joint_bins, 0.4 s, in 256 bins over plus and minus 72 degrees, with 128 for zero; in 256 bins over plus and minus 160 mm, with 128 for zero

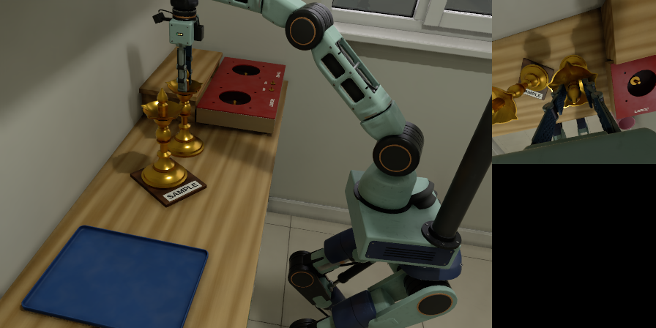R joints 22 44 -3 45 2 92 -20, 599 -250 228, 0 -1 -100, -8 -100 1, 40. Torso joints 230. Base. Camera 390 887 739, 0 -82 -57, -99 -6 9

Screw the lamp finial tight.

128 128 128 128 128 128 128 3 128 128 128 128
